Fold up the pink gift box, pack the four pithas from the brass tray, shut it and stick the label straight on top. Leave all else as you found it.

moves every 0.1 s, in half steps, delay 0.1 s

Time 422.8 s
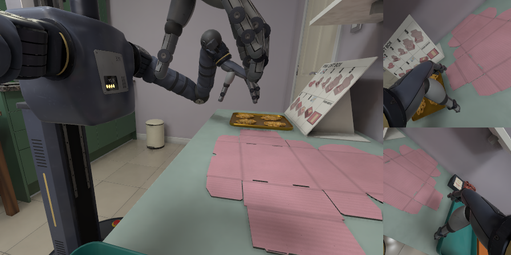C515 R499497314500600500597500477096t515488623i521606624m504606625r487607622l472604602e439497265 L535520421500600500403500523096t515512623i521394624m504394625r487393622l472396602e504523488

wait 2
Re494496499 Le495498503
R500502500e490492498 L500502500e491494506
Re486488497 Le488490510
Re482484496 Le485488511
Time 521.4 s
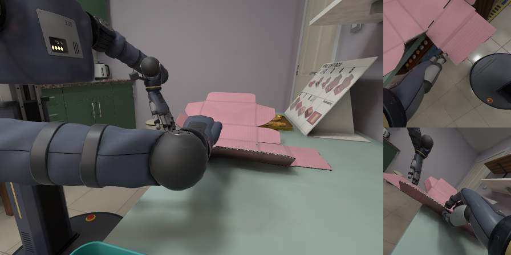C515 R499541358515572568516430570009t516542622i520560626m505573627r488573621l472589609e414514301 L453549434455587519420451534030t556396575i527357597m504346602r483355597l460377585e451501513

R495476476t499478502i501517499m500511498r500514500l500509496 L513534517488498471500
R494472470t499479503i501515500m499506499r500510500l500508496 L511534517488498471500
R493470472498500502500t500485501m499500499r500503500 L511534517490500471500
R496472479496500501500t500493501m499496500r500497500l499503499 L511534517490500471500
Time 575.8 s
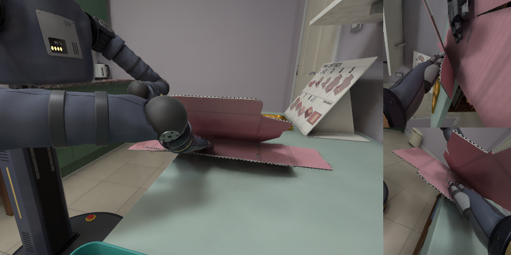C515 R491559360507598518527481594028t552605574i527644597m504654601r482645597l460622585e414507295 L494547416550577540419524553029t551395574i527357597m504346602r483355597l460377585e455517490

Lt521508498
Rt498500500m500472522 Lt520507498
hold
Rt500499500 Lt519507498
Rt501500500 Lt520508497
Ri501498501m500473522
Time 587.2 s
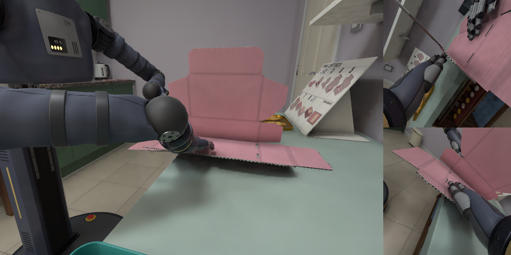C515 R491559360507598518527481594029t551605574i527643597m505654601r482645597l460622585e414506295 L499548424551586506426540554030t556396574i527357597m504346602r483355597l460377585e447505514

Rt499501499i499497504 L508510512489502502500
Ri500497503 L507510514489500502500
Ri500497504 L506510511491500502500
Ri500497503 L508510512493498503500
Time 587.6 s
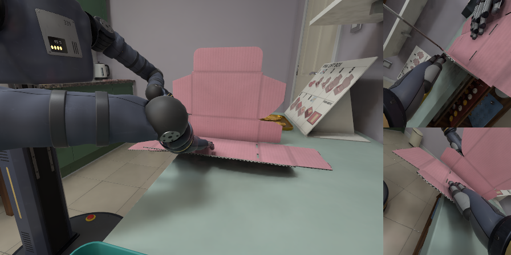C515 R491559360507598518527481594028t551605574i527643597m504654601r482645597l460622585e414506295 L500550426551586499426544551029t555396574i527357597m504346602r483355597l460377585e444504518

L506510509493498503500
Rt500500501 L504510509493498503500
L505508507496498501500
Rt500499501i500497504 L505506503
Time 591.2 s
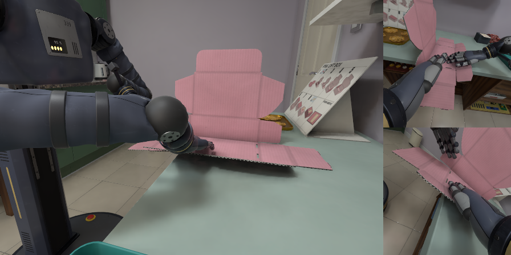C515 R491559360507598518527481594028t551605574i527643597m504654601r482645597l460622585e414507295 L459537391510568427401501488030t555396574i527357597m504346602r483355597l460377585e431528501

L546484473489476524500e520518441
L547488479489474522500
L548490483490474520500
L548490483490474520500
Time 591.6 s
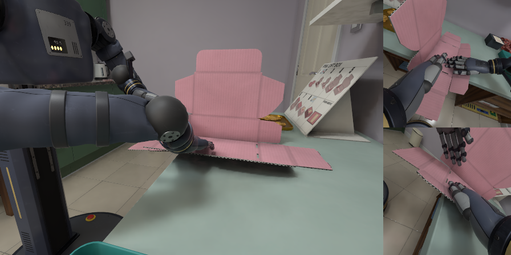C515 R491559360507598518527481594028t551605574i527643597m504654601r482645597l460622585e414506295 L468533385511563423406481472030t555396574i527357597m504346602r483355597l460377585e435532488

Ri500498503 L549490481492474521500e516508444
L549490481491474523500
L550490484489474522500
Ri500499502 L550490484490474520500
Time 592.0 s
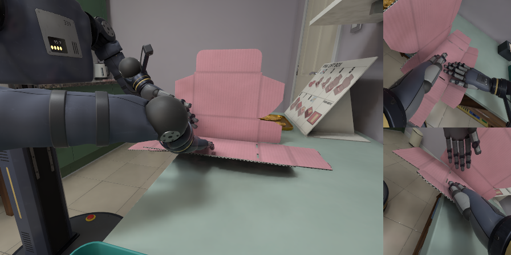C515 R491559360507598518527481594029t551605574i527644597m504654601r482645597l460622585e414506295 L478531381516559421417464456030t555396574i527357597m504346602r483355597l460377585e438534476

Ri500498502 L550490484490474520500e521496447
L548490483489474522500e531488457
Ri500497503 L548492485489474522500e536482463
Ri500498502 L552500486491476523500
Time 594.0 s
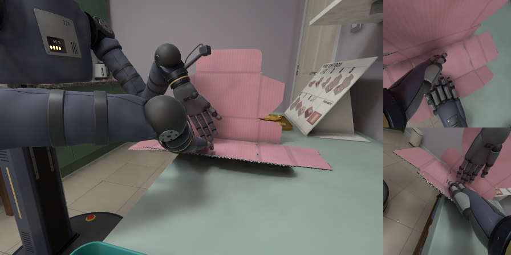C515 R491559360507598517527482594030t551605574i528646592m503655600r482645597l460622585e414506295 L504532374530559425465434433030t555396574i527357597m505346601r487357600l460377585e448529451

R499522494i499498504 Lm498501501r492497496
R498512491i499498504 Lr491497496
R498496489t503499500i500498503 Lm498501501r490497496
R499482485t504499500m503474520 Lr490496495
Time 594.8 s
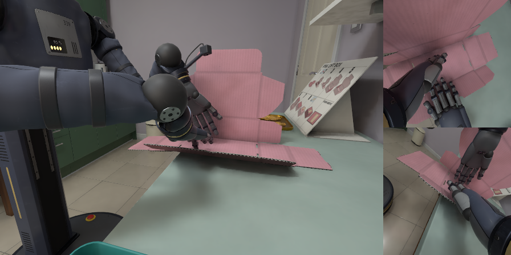C515 R490552355504599512527487595020t555604574i527643597m506634619r482645598l460622585e414502292 L505532374530560426465434433029t555396574i527357597m503347602r485356599l460377585e448529451

R501480457m499505497 Lm500501501r488496493
R500480459500500502500m499508496 Lm500500501r488496493
R502484460m499517487 Lr488496493
R503488458502500500500m499517485 Lr488496492
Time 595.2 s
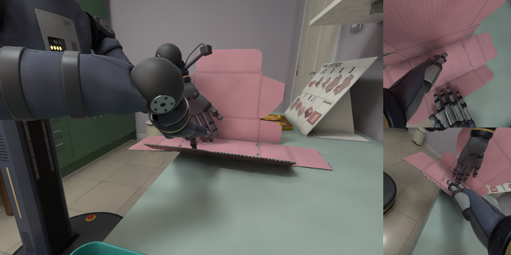C515 R488547346504599512527488595020t555604574i527643597m505635618r482645598l460622585e411498288 L505532373530559425465434433029t555396574i527357597m503348602r484356599l460377585e448529451

R501492457m499514487
R499496457502500500500 Lm501500500r487496492
R501496455504500501500 Lr487496491
R503498456
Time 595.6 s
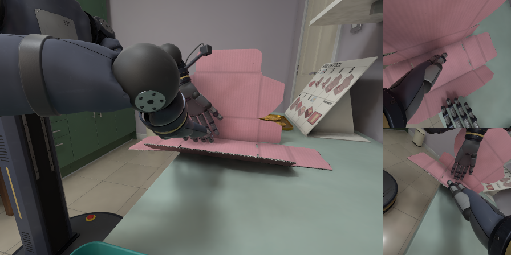C515 R488545337504599513527486595029t555604574i527643597m504653603r482645598l460622585e408496285 L505532373530559425465434434029t555396574i527357597m504347603r483356599l460377585e448529451

R502506460502500500500 Lm500499499r487495490
R501518465502500500500 Lr487496490
R499532475502500500500
R501540486502500500500 Lr487495489
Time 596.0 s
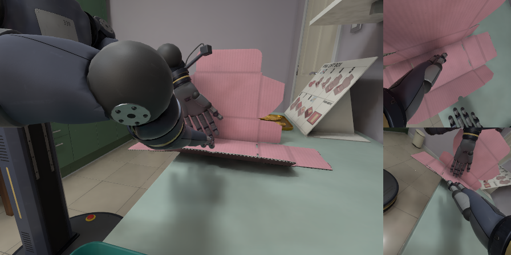C515 R487546328505599516527484595029t555604574i527643597m504653602r482645598l460622585e405496283 L505532373530559425464434434029t555396574i527357597m504346602r483355598l460377585e448529451

R504544499 Lr486494487
R507540507500500500500 Lr487495491
R508526520 Lr486495492
R511512527 Lr487495494
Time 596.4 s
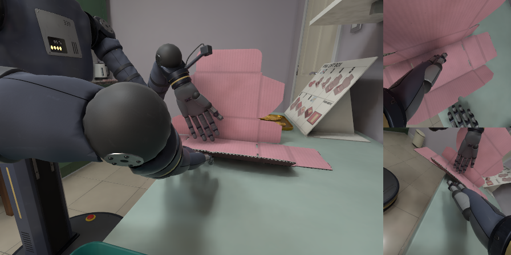C515 R487554327505598517527482595029t555604574i527643597m504653602r482645598l460622585e405499285 L505532373530559425464434434030t555396574i527357597m505346602r483356594l460377585e448529451

R511504525
R509502518 L503526505491500504500r487495494
R507496507 L503526505
R506490501 Lr486495494
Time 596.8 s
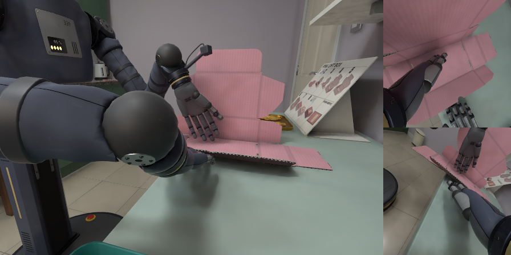C515 R488555331505598517527483595029t555604574i527643597m504653602r482645598l460622585e407500286 L505532373530559425465434434030t555396574i527357597m504346602r483356596l460377585e448529451

R505484503
R506480511
R509478516 Lr486495492
R510480518m500501499 Lr486495492
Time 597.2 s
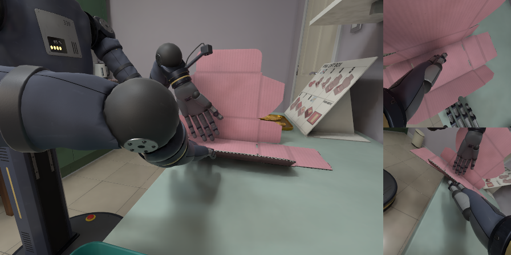C515 R489552332505598517527483595029t555604574i527643597m504653603r482645598l460622585e407499286 L505532373530560425465434433030t555396574i527357597m504346602r483356597l460377585e448528451

R508482522m500501498 Lr486496493
R508484522 Lr486497494
R509486524 Lr486496493
R511486527
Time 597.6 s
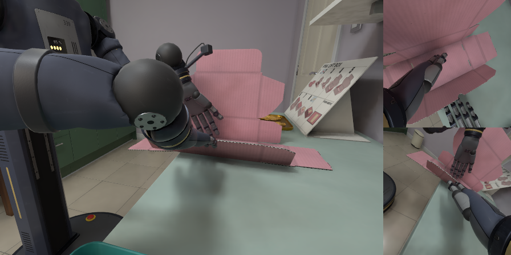C515 R490547336505599516527483595028t555604574i527643597m504652604r482645598l460622585e409498286 L505532373530560425465434433030t555396574i527357597m504346602r483355597l460377585e448528451

R511490527m501503497
R510492529m501504496
R510494533 Lr486497493
R512496533m501504495
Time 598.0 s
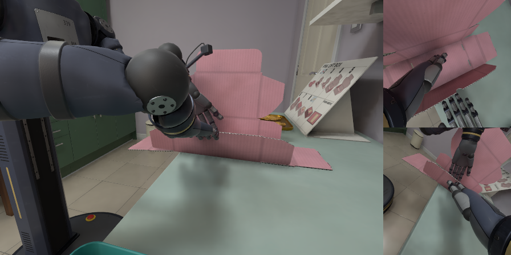C515 R491545341505599516527483595028t555604574i527643597m504651604r482645598l460622585e411498287 L505532373530560425465434433030t555396574i527357597m504346602r483355598l460377585e448528451

R512500533m501505494 Lr486496493
R512504533
R512508531
R514510529m501506493
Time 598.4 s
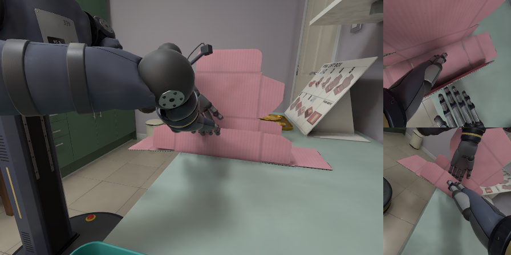C515 R493544348505598517527483595028t555604574i527643597m504651604r482645598l460622585e414498289 L505532373530560426465434433030t555396574i527357597m504346602r483355597l460377585e448528451

R514514529
R512518529 Lr485496493
R509520524
R508518520 Lr485496491
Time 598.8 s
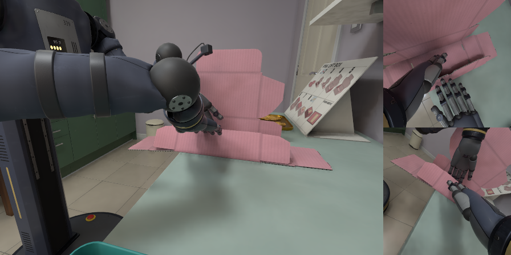C515 R495546353505598517527482595030t555604574i527643597m505655600r482645598l460622585e417500292 L505532373530560425465434433030t555396574i527357597m504346602r483355598l460377585e448528451

R507516514m500501499 Lr485496492
R506514511 Lr485497493
Lr485497493
Lr485498494
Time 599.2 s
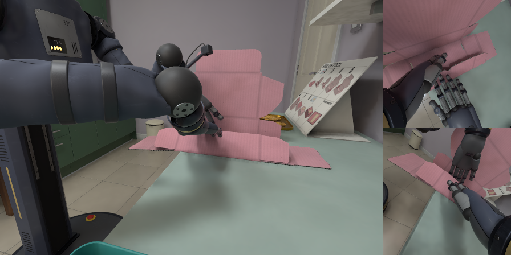C515 R495549356505598517527482595031t555604574i527643597m505657597r482645598l460622585e418501294 L506532373530560425464434433030t555396574i527357597m504346602r482352594l460377585e448529451

hold
Rm499498503 Lr485501497
R504506501m499497503 Lr486502499
R504512503m499496504
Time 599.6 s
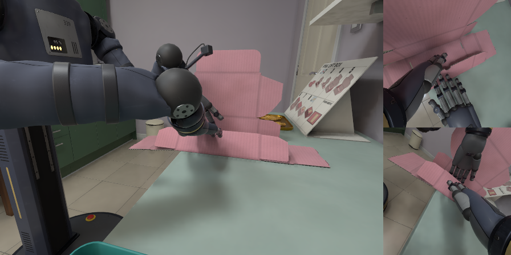C515 R495549357505598518527482595031t555604574i527643597m505658596r482645598l460622585e418502294 L506533373530560426464435433030t555396574i527357597m504346602r482350591l460377585e448529451

R504518503m499496505 Lr486502500
R504522501m500493508 Lr486503501
R504524501m500492510 Lr486504502
R502522500m499490512 Lr486505503
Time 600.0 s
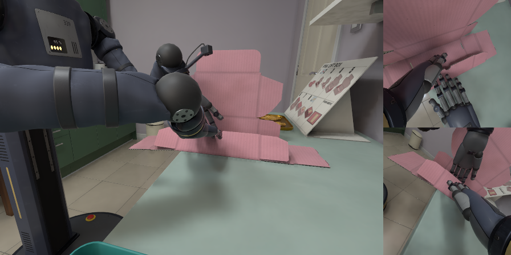C515 R496551357506598518527481594032t555604574i527643597m505659594r482645598l460622585e418502295 L506533374530560426464435433030t555396574i527357597m504346602r482351591l460377585e448528452

R502522500m499489513 Lr486505504
Rm499488514 Lr486505505
Rm500486516 Lr486505505
Rm500485517
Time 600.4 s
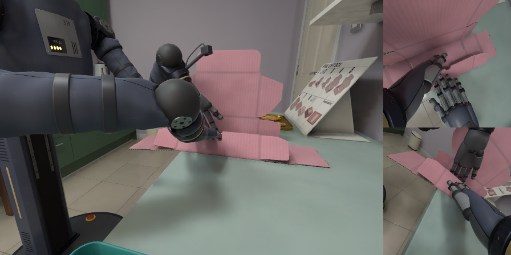C515 R496552357507598520527479594032t555604574i527643597m504660593r482645598l460622585e417503295 L505533374530560426464435433030t555396574i527357597m504346602r482352592l460377585e448528452

Rm500485517 Lr486505505
Rm499484518
Rm499483518 Lr486507506
Rm499482519
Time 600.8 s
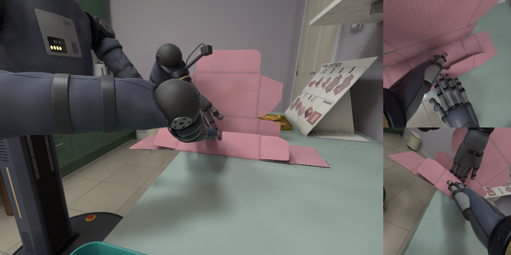C515 R496552358507598521527478594032t555604574i527643597m504658595r482645598l460622585e417504295 L505533374530560426464435433030t555396574i527357597m504346602r482352594l460377585e448528452

Rm499482519 Lr486507506
Rm500482519 Lr486509508
Rm500481519 Lr486510508
Rm500482518 Lr486510509
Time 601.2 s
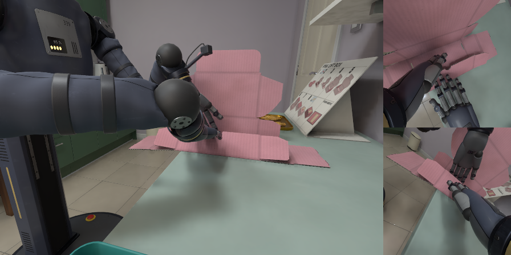C515 R496551358507598521527478594031t555604574i527643597m504657598r482645598l460622585e417504295 L505533375530561426464435432030t555396574i527357597m504346602r482353595l460377585e448528452

Rm500481518
Rm500481519 Lr486510509
Rm500480519
Rm500480519 Lr486509508
Rm500479519
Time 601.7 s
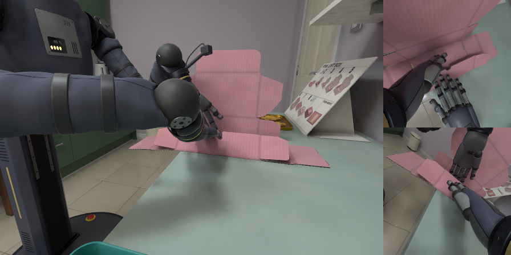C515 R496551358507597521527478594030t555604574i527643597m504656599r482645598l460622585e417504295 L506533375530561427465436432030t555396574i527357597m504346602r482354596l460377585e448528452

Rm500479519 Lr486509507
Rm499478519 Lr486510508
Rm499478519
Lr487511508
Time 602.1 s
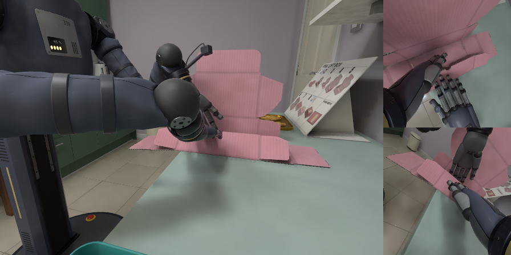C515 R496551358508597521527477594030t555604574i527643597m504655600r482645598l460622585e417504295 L506533375530561427465436432030t555396574i527357597m504346602r482354596l460377585e448528452

Rm500478519 Lr487511509
Lr487512509
Rm500478519
Lr487512510
Rm500478520
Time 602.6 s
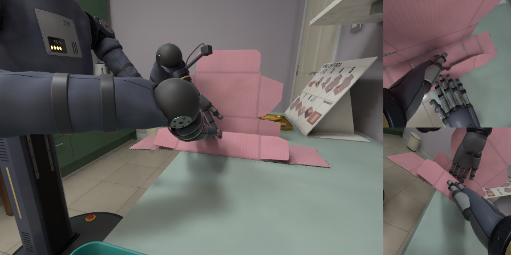C515 R496551358508597522526477594029t555604574i527643597m504654601r482645598l460622585e417504295 L506533375530561427465436432030t555396574i527357597m504346602r482355596l460377585e448528452

Lr487512510
Rm500477519
hold
Rm499478518
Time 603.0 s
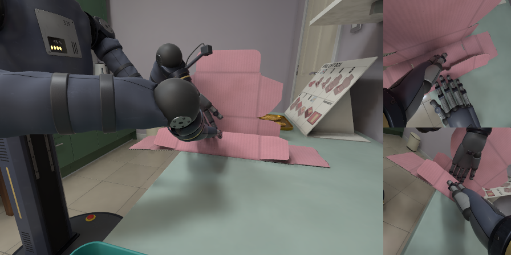C515 R496551358508597522527477594028t555604574i527643597m505652604r482645598l460622585e417504295 L506533375530561427465436432030t555396574i527357597m504346602r482355596l460377585e449528452

Rm499481516
Lr487512511
Rm499482515
hold
hold
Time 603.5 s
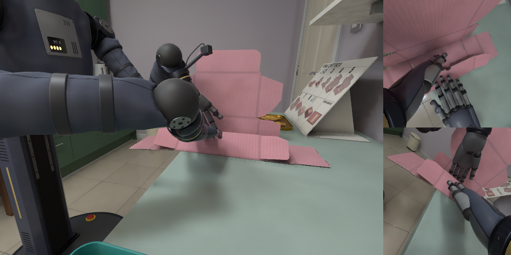C515 R496551358508597522527477594028t555604574i527643597m504651604r482645598l460622585e417504295 L506533375530561427465436432030t555396574i527357597m504346602r482354597l460377585e449528452

Rm500482515
Rm500483514
hold
Rm500484513 Lr487513511
hold
Rm499485513
hold
hold
Rm499485513
Rm499486513
hold
hold
hold
Rm499486513 Lr488514511
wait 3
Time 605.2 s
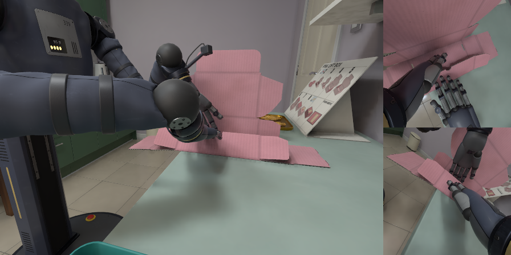C515 R496551357508597521527477594029t555604574i527643597m504653603r482645598l460622585e417504295 L506533375530561427465436432030t555396574i527357597m504346602r482355597l460377585e449528452

hold
Rm500487512
Lr488514512
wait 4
Rm499487512
hold
hold
hold
Rm499488512
hold
hold
hold
Rm499488512
hold
Rm499488511
Rm499489511
hold
Rm499488511
hold
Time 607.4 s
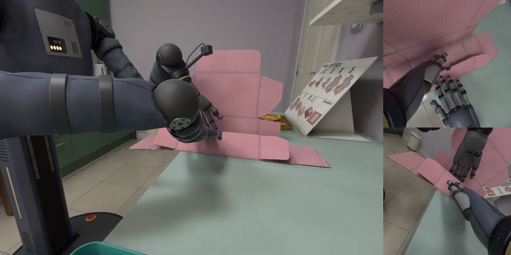C515 R496551357507597521527478594029t555604574i527643597m504654602r482645598l460622585e417504295 L506533375530562427465436432030t555396574i527357597m504346602r482355597l460377585e449528452

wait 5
Lr488515512
hold
hold
hold
hold
Lr488514512
hold
Rm500488512
hold
Lr488514511
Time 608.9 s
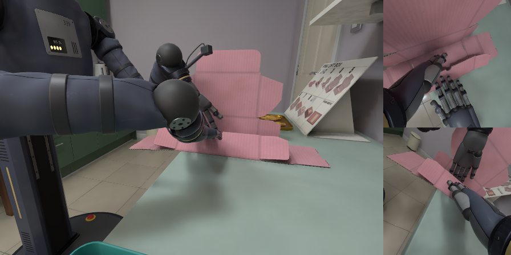C515 R496551357507597521527478594029t555604574i527643597m504654602r482645598l460622585e417504295 L506533375530562427465436431030t555396574i527357597m504346602r482355598l460377585e449528452

hold
hold
hold
hold
hold
hold
Rm499487512
hold
hold
hold
Rm499488512
Lr488514512
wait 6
Lr488514511
hold
hold
hold
hold
hold
Lr488514512
hold
hold
hold
hold
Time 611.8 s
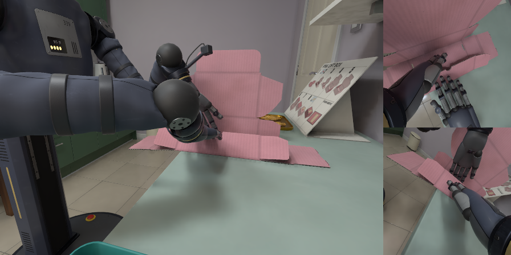C515 R496551357507597521527478594029t555604574i527643597m504653602r482645598l460622585e417504295 L506533375530562427465436432030t555396574i527357597m504346602r482355597l460377585e449528452

hold
hold
hold
Rm499487512
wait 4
Lr488515511
hold
hold
Rm499488512 Lr489516512
hold
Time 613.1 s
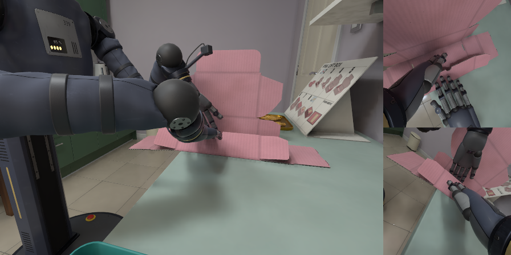C515 R496551357507597521527478594029t555604574i527643597m504653602r482645598l460622585e417504295 L506533375530562427465436431030t555396574i527357597m504346602r482356597l460377585e449528452

hold
Lr488515512
Lr488514512
hold
hold
Lr489515513
hold
hold
Rm500488511 Lr488514512
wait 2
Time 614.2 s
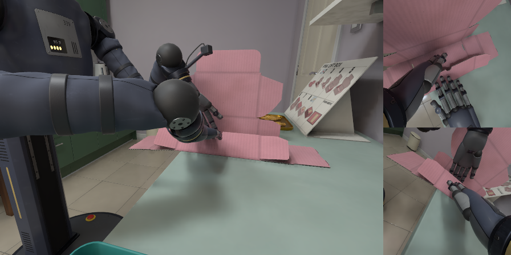C515 R496551357507597521527478594029t555604574i527643597m504653602r482645598l460622585e417504295 L506533375530562427465436431030t555396574i527357597m504346602r482355598l460377585e449528452

hold
hold
Lr488514511
Rm499488512
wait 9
R502506500
R502494500
